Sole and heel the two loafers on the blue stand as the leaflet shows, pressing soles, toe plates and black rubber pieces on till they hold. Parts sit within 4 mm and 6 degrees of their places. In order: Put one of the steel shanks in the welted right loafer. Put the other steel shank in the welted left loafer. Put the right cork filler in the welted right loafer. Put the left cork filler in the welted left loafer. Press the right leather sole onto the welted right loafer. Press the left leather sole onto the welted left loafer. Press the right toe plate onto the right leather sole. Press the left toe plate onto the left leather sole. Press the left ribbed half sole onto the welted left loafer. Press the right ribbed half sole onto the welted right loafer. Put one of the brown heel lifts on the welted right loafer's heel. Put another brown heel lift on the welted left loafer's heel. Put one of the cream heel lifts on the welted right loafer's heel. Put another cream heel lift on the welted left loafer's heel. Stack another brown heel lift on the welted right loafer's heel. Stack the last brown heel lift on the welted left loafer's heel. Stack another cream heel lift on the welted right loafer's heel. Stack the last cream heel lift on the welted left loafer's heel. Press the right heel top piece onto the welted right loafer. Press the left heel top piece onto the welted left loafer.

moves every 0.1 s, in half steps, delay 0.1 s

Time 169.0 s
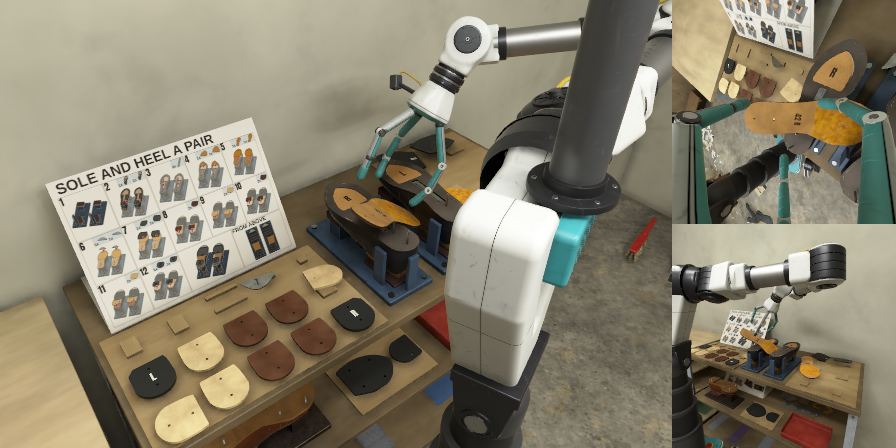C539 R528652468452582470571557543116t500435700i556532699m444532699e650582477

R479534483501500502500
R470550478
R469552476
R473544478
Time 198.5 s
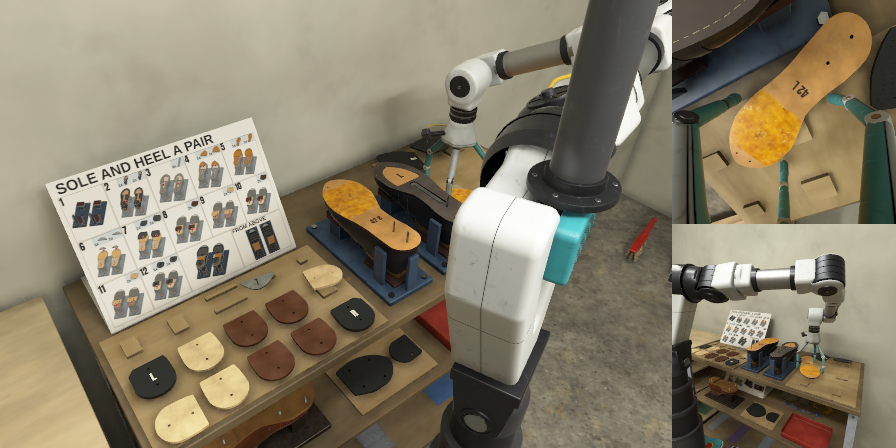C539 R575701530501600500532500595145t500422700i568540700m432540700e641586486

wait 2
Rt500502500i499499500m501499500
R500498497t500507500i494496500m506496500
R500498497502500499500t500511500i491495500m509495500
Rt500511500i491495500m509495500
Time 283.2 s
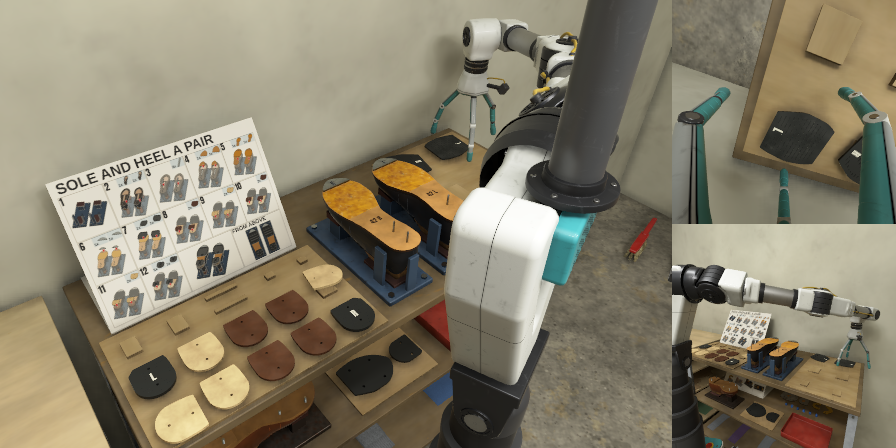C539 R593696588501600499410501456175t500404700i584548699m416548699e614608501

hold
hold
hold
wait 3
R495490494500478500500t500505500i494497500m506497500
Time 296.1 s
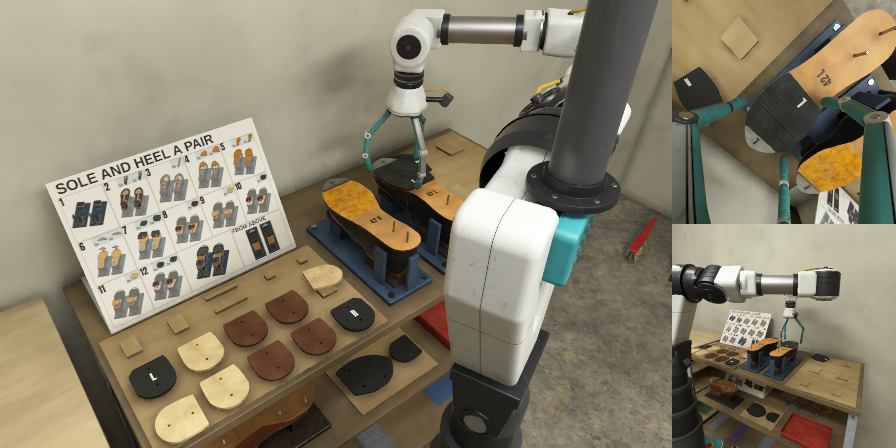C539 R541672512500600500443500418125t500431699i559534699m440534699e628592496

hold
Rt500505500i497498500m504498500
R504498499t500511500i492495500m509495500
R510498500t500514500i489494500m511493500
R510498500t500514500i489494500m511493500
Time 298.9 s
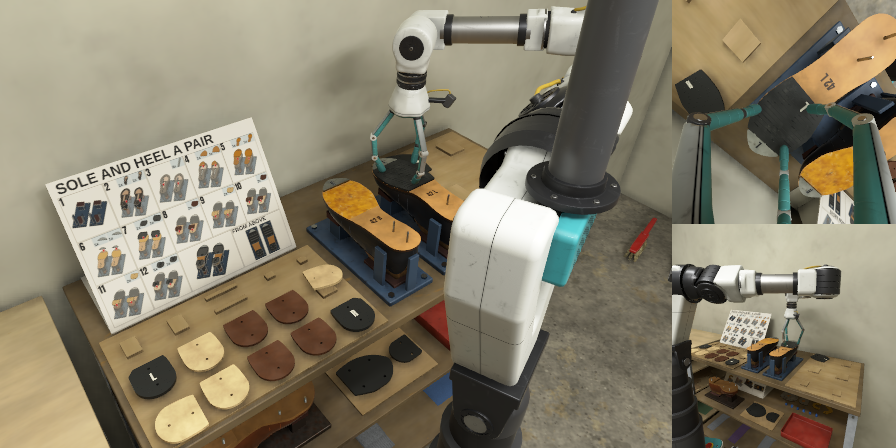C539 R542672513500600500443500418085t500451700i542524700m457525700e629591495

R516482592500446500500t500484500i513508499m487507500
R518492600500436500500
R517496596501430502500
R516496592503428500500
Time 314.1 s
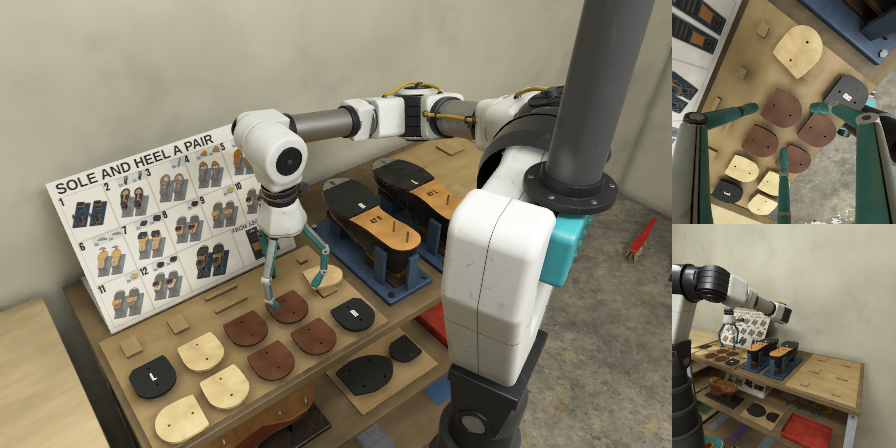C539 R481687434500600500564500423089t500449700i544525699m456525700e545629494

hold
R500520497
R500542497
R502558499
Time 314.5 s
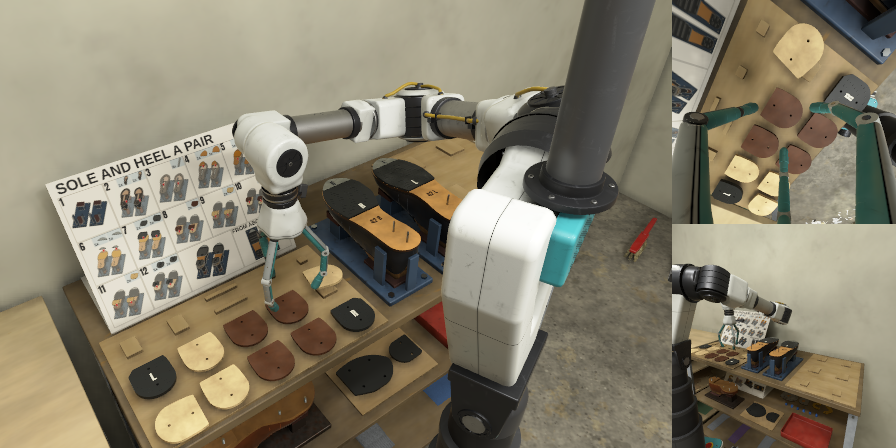C539 R481689434500600499564500423089t500449700i544525699m456525700e545629494

R500560500
R502554499
R500542497501502502500
R500526497
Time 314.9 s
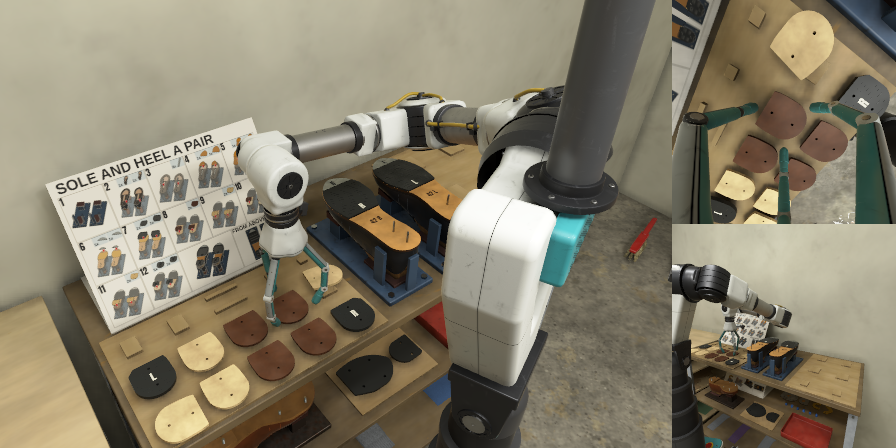C539 R481699435500600500563500423089t500449700i544525699m456525700e547633493

hold
hold
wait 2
Rt500505500i496498500m504498500
hold
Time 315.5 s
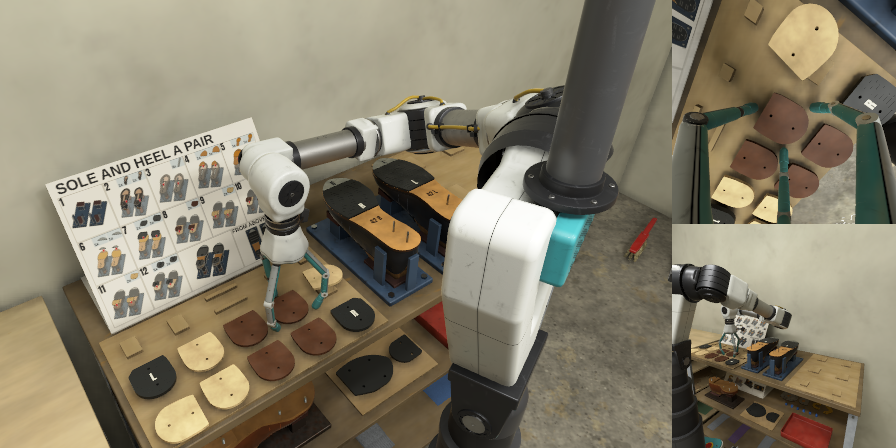C539 R481702435499600500563500422089t500449700i544525699m456525700e548635493

Rt500505500i496498500m504498500
Rt500505500i496497500m504498500
Rt500505500i496497500m504497500
Rt500505500i496497500m505497500
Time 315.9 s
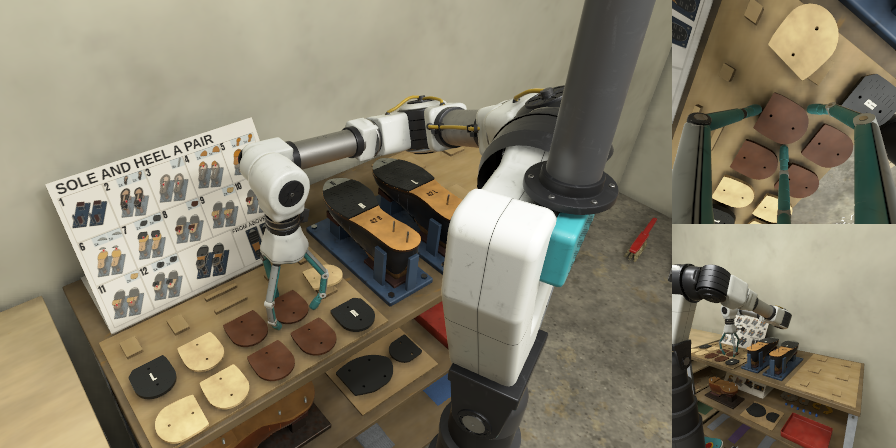C539 R481702435499600500563500422076t500456700i539522699m461522700e548635493

Rt500501500i499500500m505497500
Rt500501500i499499500m501499500
Rt500508498i490494498m509495498
Rt500516497i480489496m518490496
Rt500520496i475486494m524486494
hold
Rm524486494
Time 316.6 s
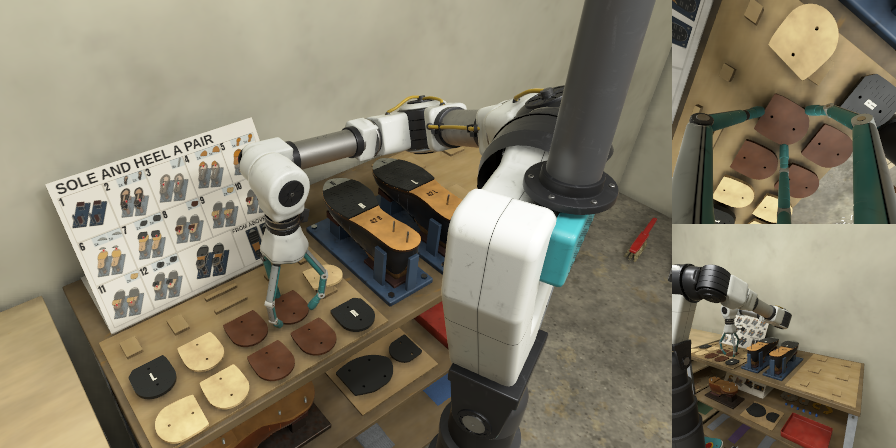C539 R481702435499600500563500422069t500460699i536521699m464521700e548635493

Rt500517497i476486495
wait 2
R506476501
R516452505
R540430515
R564420524
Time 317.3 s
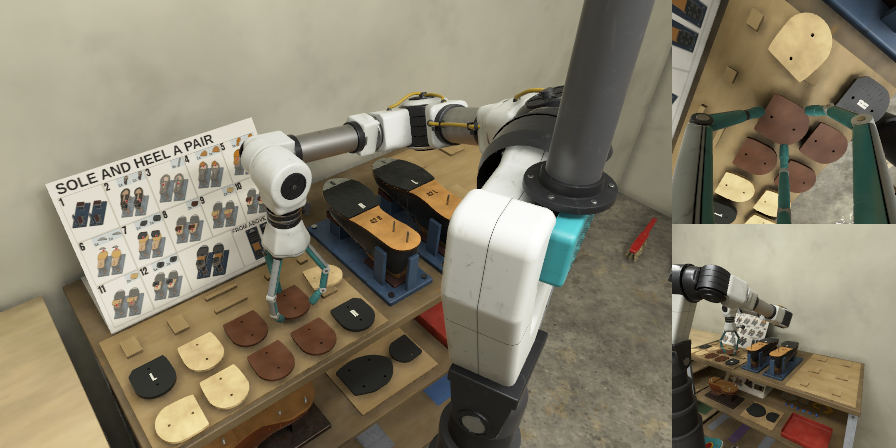C539 R483697435499600500563501422069t500460699i536521699m464521700e549634494

R583418532
R595418537
R601420538
R603420541
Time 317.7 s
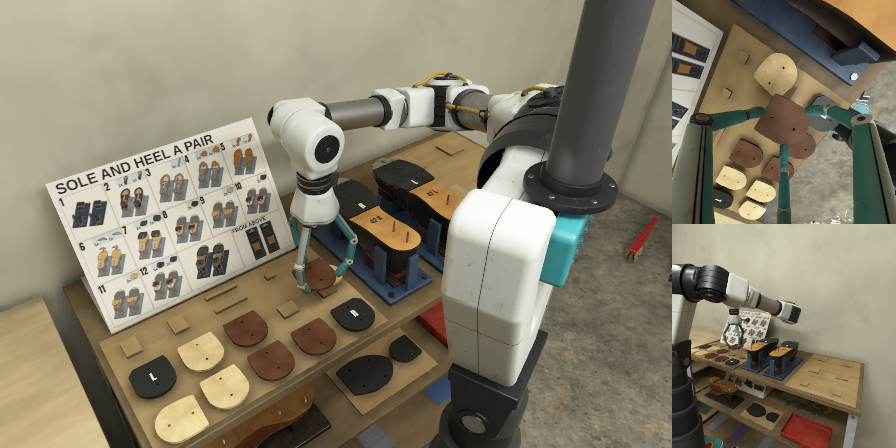C539 R499682442498600500563501422069t500460699i536521699m464521700e564624502

R605422540e615436530
R605426540e624432522
R604432538
R601442538
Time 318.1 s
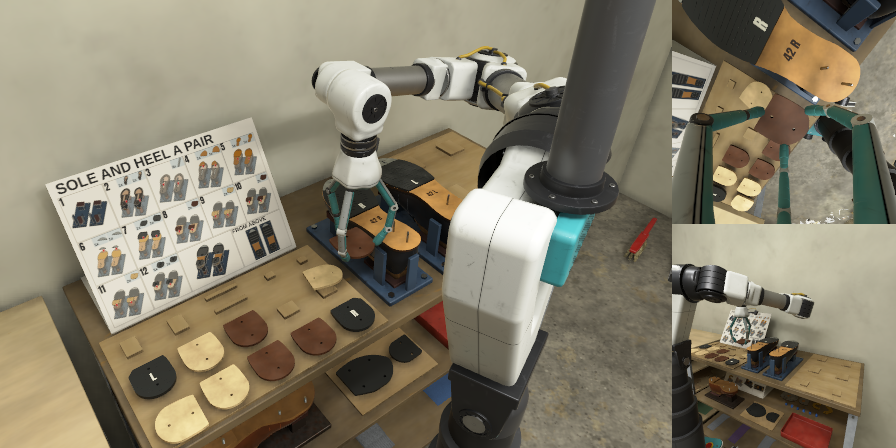C539 R517669450498600500563501422069t500460699i536521699m464521700e584613506

R594458536
R583478532
R564496524
R546508517
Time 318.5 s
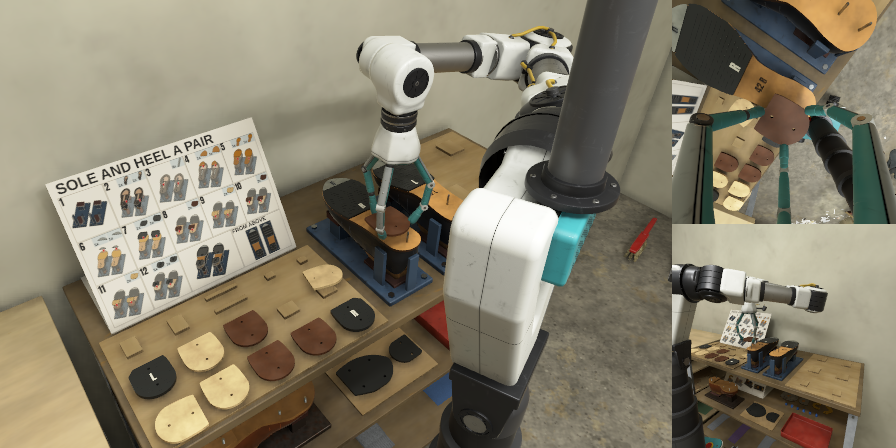C539 R532664456499600500563501422069t500460699i536521699m464521700e606604504

R526510507500500497500
R512506503
R503502498
R500500497
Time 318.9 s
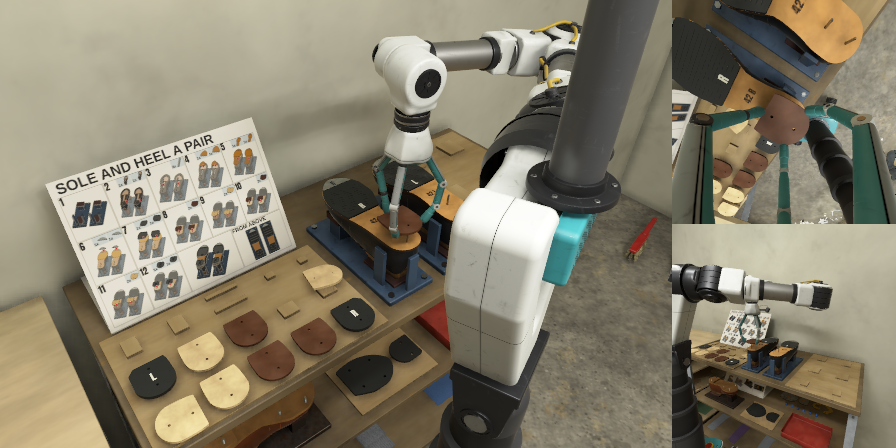C539 R536666458500600500563500422069t500460699i536521699m464521700e611602503

hold
hold
hold
hold
hold
R499498496
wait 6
R500500497
R500504497
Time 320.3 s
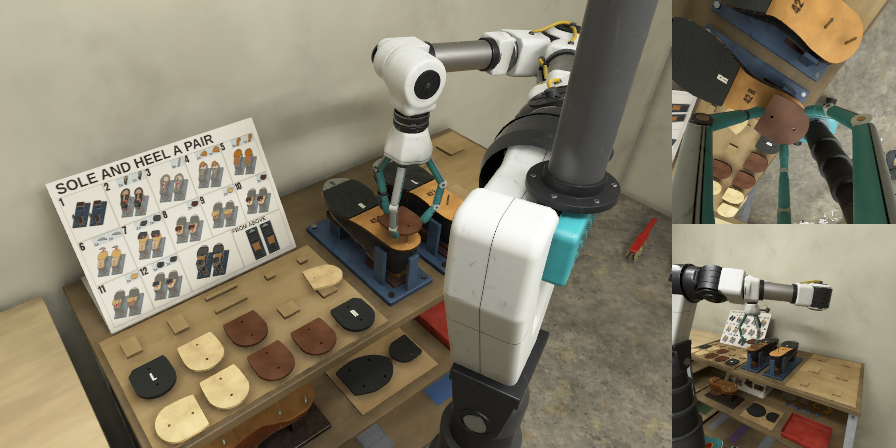C539 R536666457500600500563500422069t500460699i536521699m464521700e611602503

R500508497
R499510496
R499510496i475487495m525487494
R499510496
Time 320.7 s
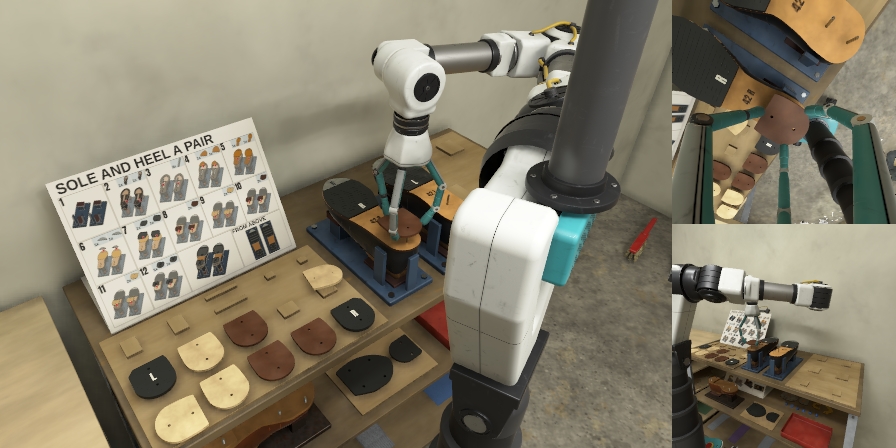C539 R536668457500600500563500422069t500460699i536521699m464521700e611603503

R500510497
R500510497
R500496497
hold
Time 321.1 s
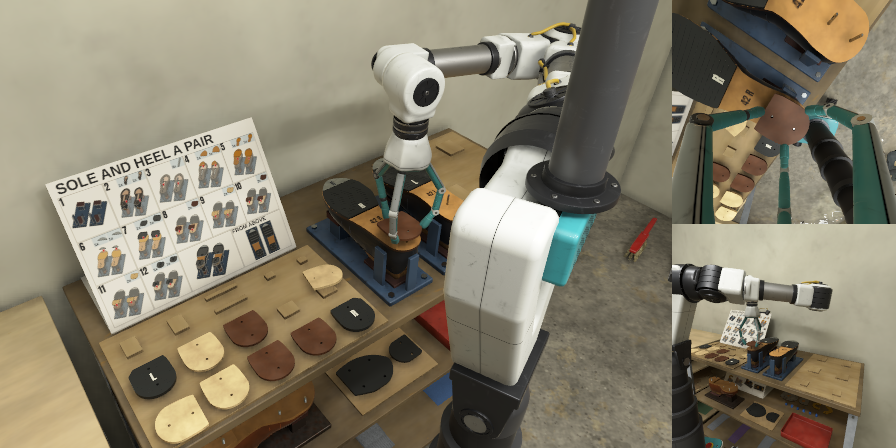C539 R536670457500600500563500422069t500461699i537521699m465521699e611603503

hold
hold
hold
hold
hold
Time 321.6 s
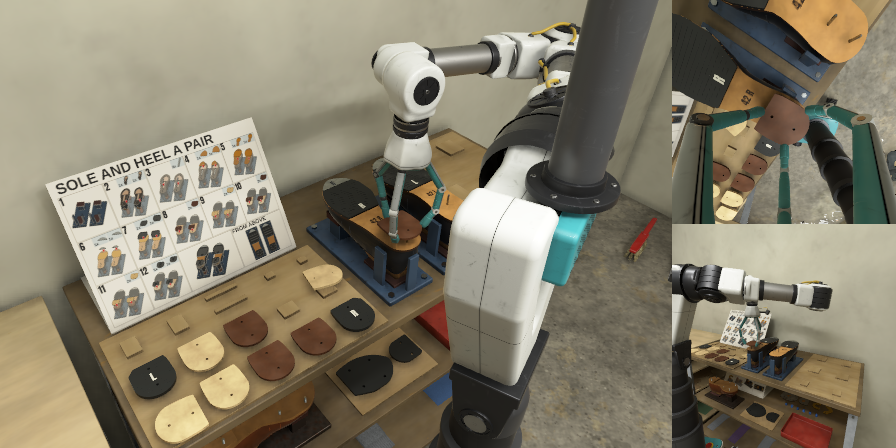C539 R536669457500600500563500422069t500460699i537521699m465521699e611603503

R499502496
R499506496
R500508497
R500508497
R500508497
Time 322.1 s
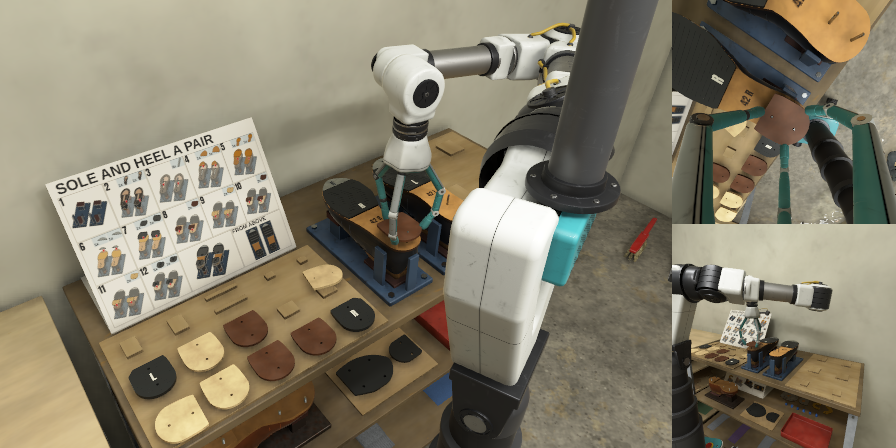C539 R536670458500600500563500422069t500461699i537521699m465521699e611603503

R499510496
R499510496i474488495m524485494
R499510496
R500508497
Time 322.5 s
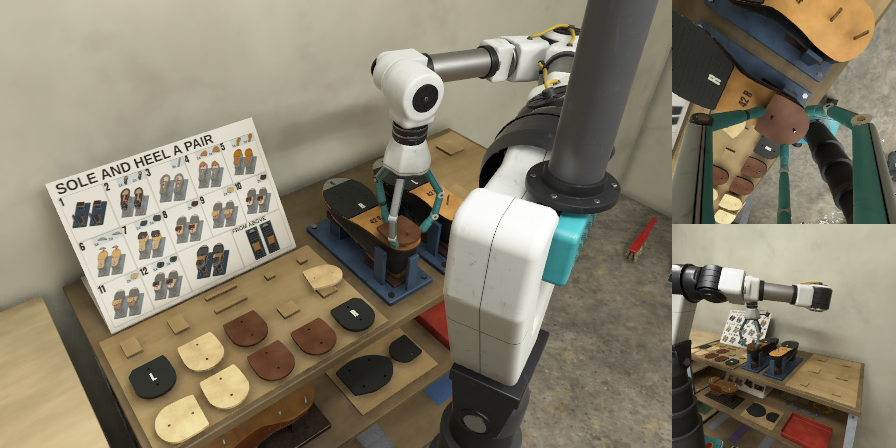C539 R536672457500600500563500422069t500460699i536522699m464521699e611604502

R500508497
hold
hold
Rm525487494
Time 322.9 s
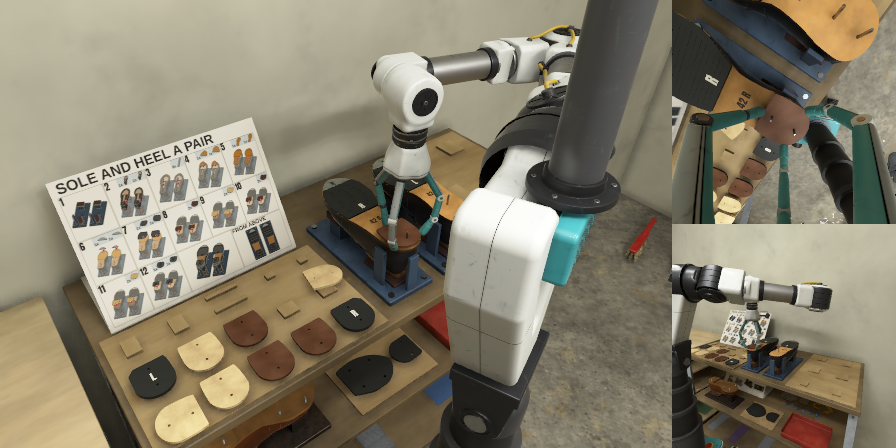C539 R536674457500600500563500422069t500461699i536522699m464521699e611604502

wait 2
Rt500508499i487493498m513493498
Rt500499500i499500500m500499500
Ri501500500m499500500
Rt500499500i501501500m499500500
Rt500498500i501501500m499501500
Rt500497500i502501500m498501500
Rt500491500i506503500m494504500
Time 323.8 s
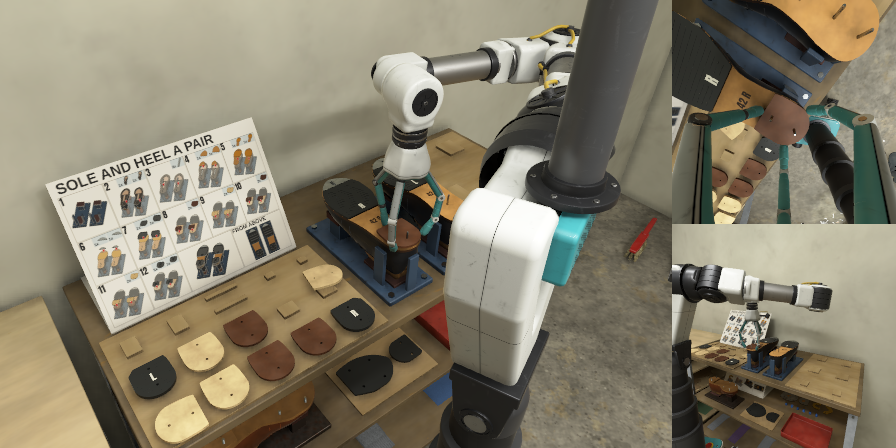C539 R536674458500600500563500422076t500457699i538523699m461522700e611604502

Rm495503500
Ri503501500
Rt500499501i501500500
hold
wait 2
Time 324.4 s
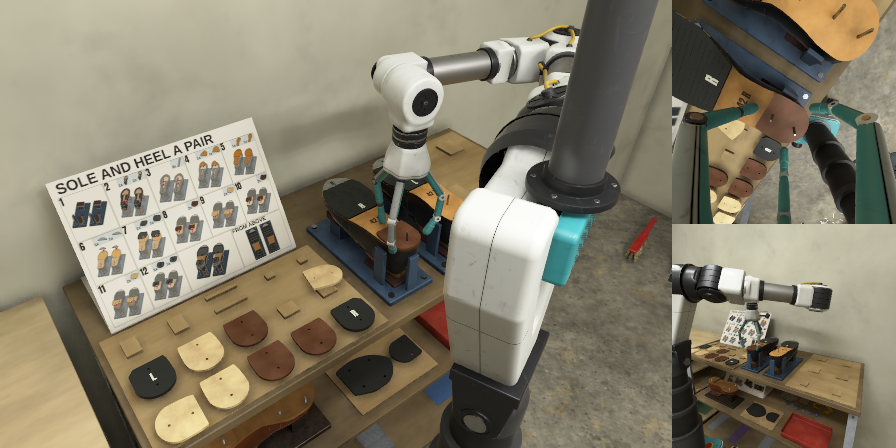C539 R536674457500600500563500422088t500449700i543526699m457525700e611604502

hold
R493476491t500496500i504502500m496502500
R482454481500496500500
R461440460500484500500
R439440441500474500500
R417460423500462500500
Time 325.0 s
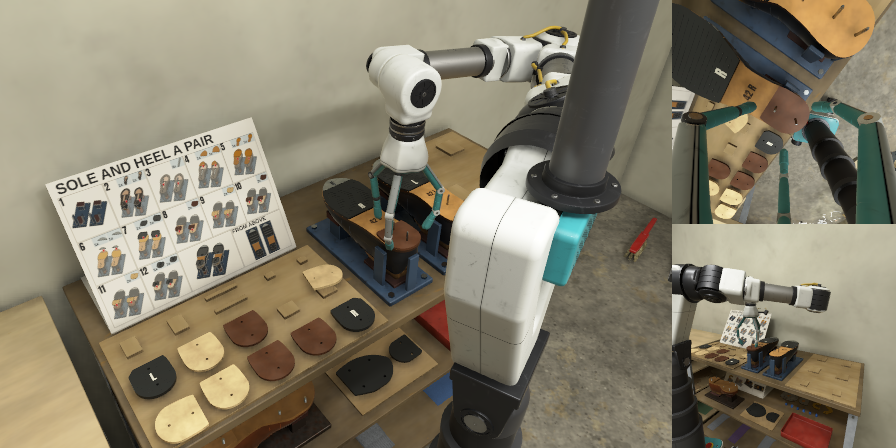C539 R533668455500600500565500424096t500446700i547527699m453527700e605606504

R405482411500454500500e321534508
R401506405500448500500e325508497
R400522405500444500500e335492484
R403534406500440500500e348504471
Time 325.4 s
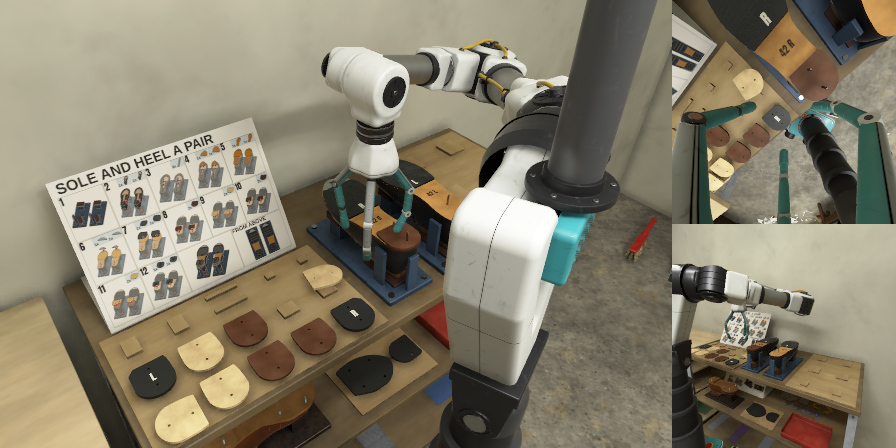C539 R515664439500600500584500446096t500446700i547527699m453527700e565612505

R403542408501440502500
R406544409500440503500
R406546409500442503500
R407546410500446503500
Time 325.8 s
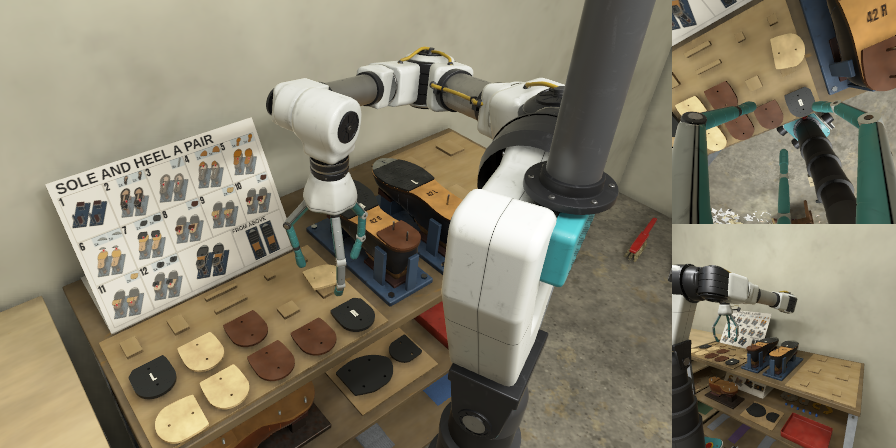C539 R500671426501600500597499476096t500446700i547527699m453527700e545615499

R408546412500452503500
R417544420500460503500
R427542430498468501500
R447542448498478501500
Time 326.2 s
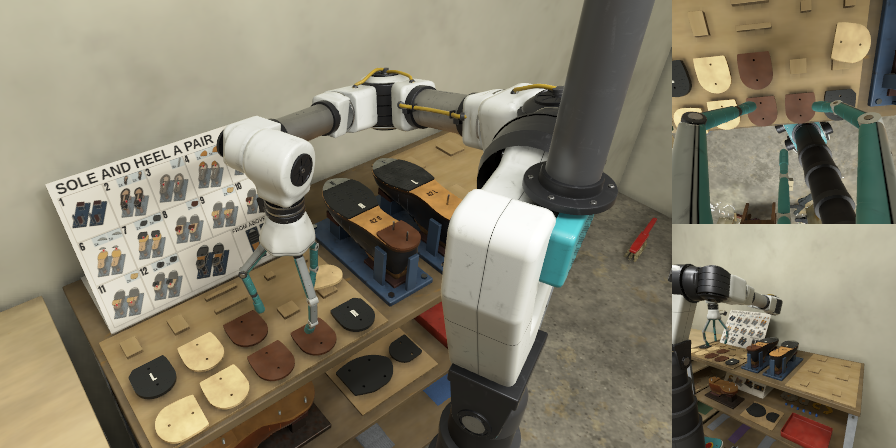C539 R483680409500600500600500508096t500446700i547527699m453527700e523620485

R463542463
R481532479
hold
R498504497
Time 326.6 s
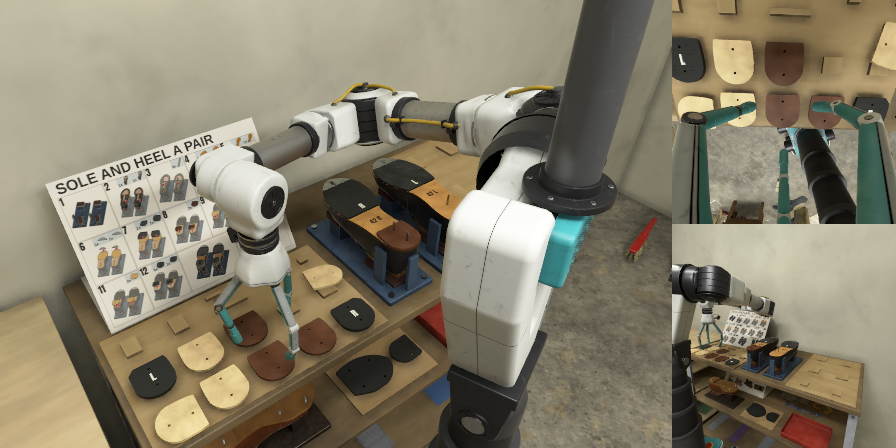C539 R476686403501600499599499515096t500446700i547527699m453527700e519623480

R500498497501500502500
R500498497
hold
hold
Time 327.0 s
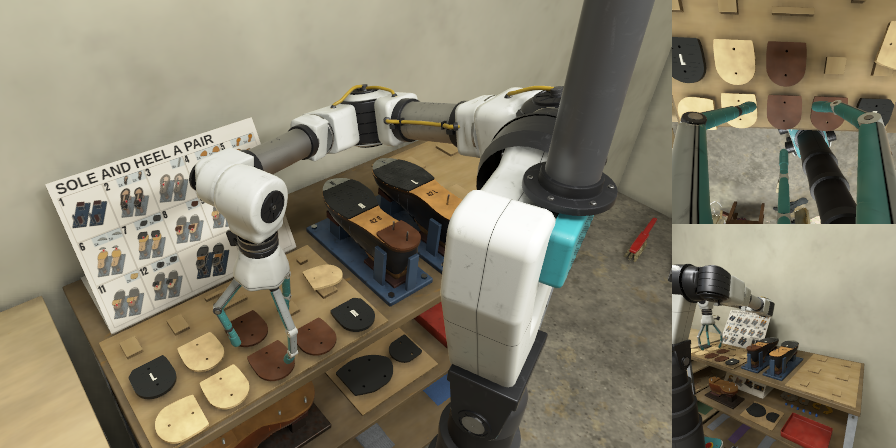C539 R476687403500600500599500515096t500446700i547527699m453527700e519623480

R502520499
R502542499
R502562499
R502564499
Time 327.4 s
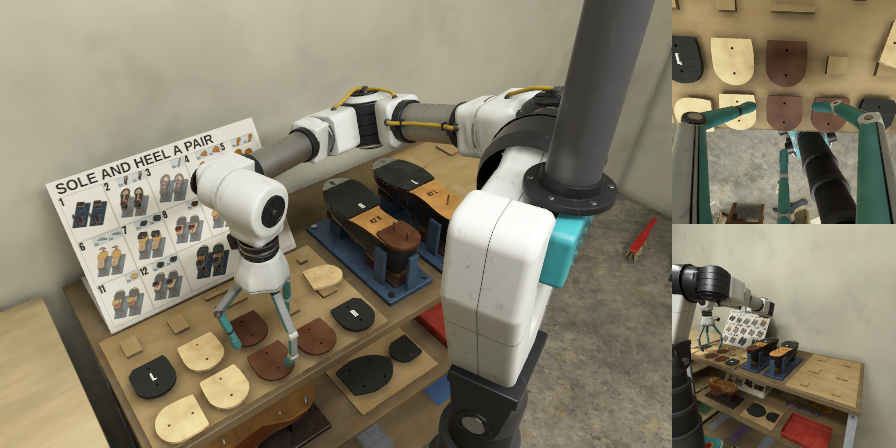C539 R476691403500600500599500515096t500446700i547527699m453527700e520626480

R502556499
R500542497
R500526497
R500512497
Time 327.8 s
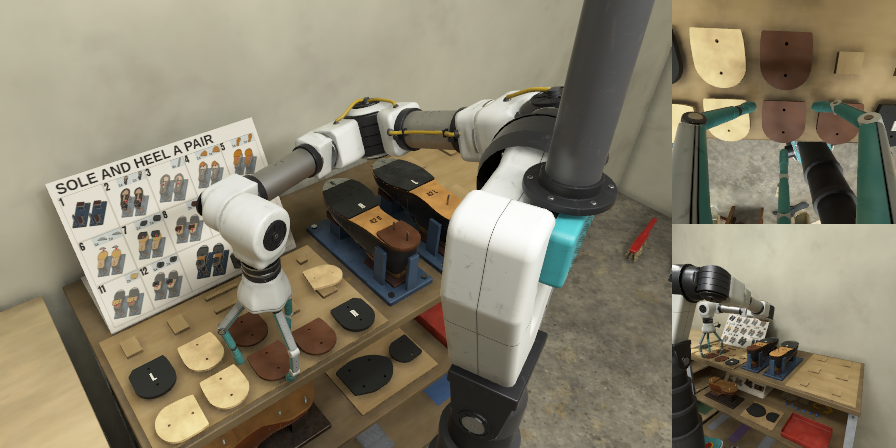C539 R476700403500600500599500515096t500446700i547527699m453527700e522630480

R500504497
hold
hold
hold
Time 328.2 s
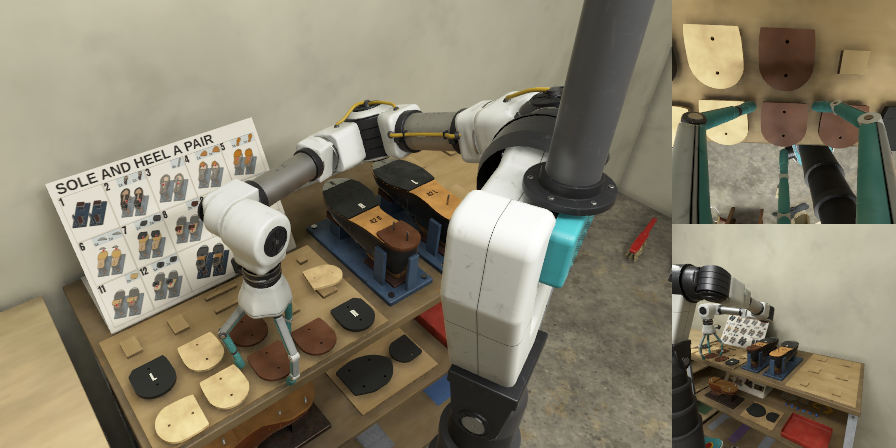C539 R476702403500600500599500515096t500446700i547527699m453527700e522630479

Rt500504500i496497500m504498500
hold
Rt500505500i496497500m504498500
Rt500505500i495498500m504498500
Rt500505500i495498500m504498500
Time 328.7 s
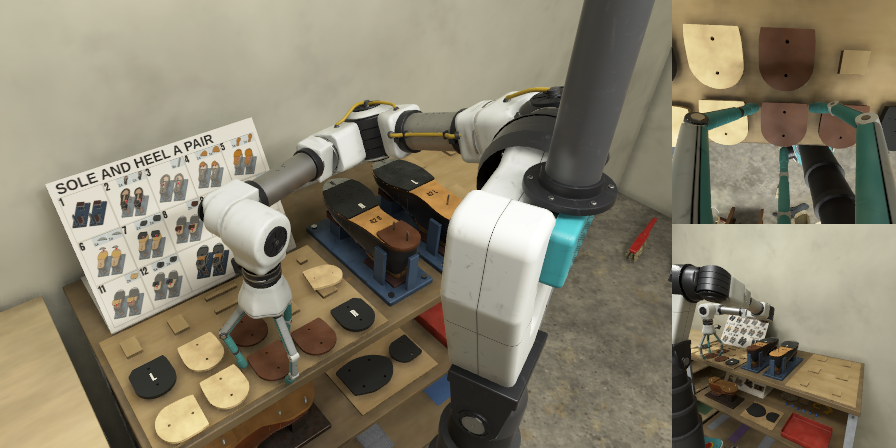C539 R476702403500600500599500515085t500451700i542524699m458524700e522630479

Rt500505500i496498500m504498500
Rt500505500i496497500m504497500
Rt500504499i495497499m505497499
Rt500510498i486492498m514492498
Rt500517497i477487496m522487496
Rt500519497i476485495m524487495
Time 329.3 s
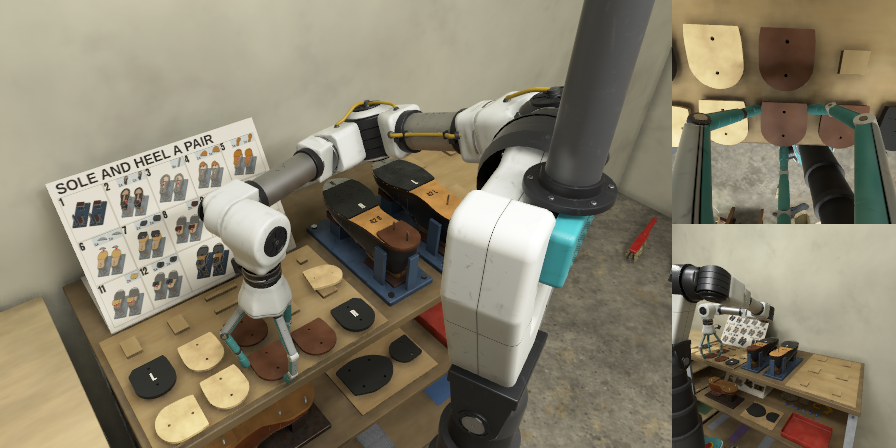C539 R476702403500600500599500515077t500456699i539523699m461522699e522630479

hold
Ri477484495m522488496
Rm521488496
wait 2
R508472504
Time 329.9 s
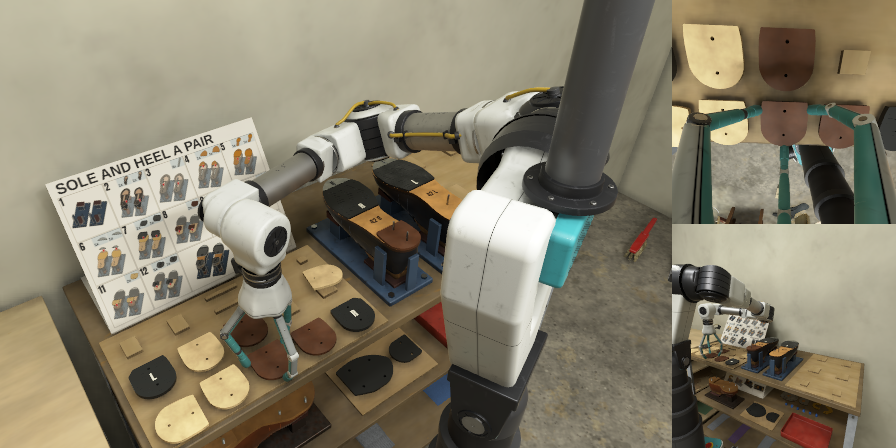C539 R476702403500600500599500515075t500456699i538523699m463522699e522630479

R517446512
R537416527
R554404544
R570398557
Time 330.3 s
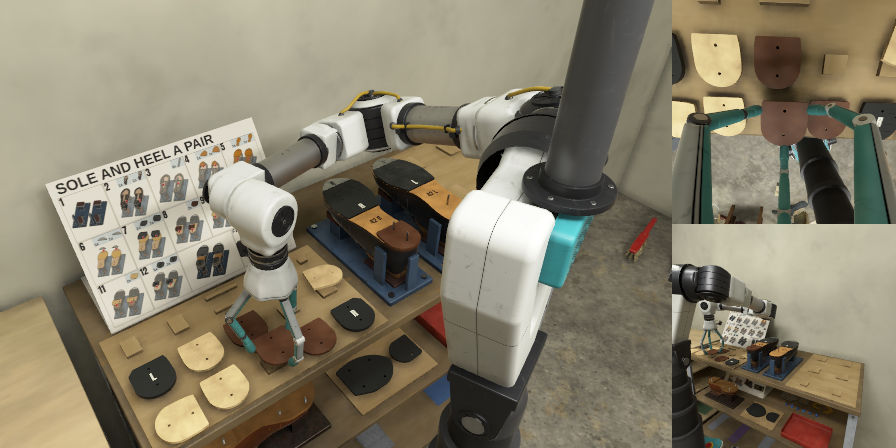C539 R480693406500600500599501515075t500456699i538523699m463522699e523627482

R579400565
R589410572i477483495
R596420577
R601436584502498499500
